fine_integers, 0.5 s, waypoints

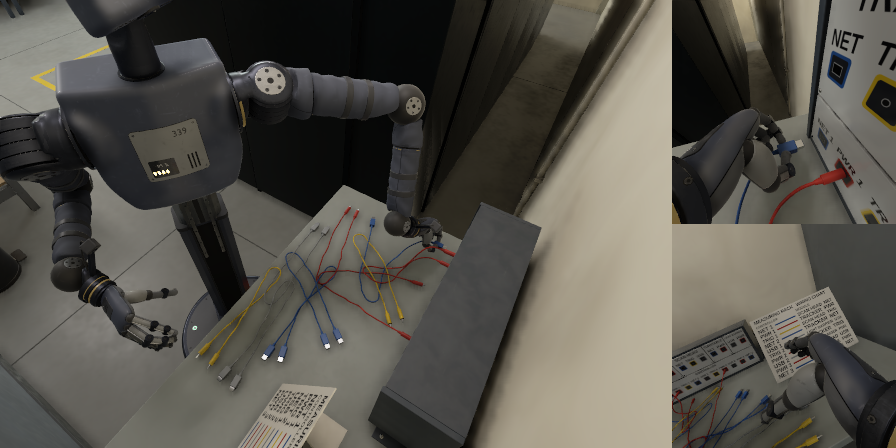R 315 -115 242, 22 86 -46, 97 -14 20, 96, tips 15 -12 123, 21 106 124, 4 106 125, -13 107 122, -28 104 102. L 320 638 55, 41 32 -85, 55 -83 -5, 4, tips 18 -33 107, 18 -60 109, 6 -45 63, -10 -43 56, -22 -42 51. Base. Camera 777 26 979, -56 30 -77, 44 90 3
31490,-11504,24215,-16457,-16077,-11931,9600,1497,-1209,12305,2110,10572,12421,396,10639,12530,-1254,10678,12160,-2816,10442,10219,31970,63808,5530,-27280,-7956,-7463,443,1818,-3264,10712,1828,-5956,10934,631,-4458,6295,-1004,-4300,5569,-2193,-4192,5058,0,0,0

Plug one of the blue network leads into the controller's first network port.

31480,-11515,24218,-16456,-16076,-11933,9600,1492,-1200,12307,2112,10562,12425,393,10631,12533,-1256,10666,12164,-2816,10434,10224,34193,65122,5579,-27594,-7507,-7649,0,2080,-5765,8997,2339,-3547,9043,631,-4459,6287,-1017,-4326,5558,-2154,-4192,5051,-1,0,0
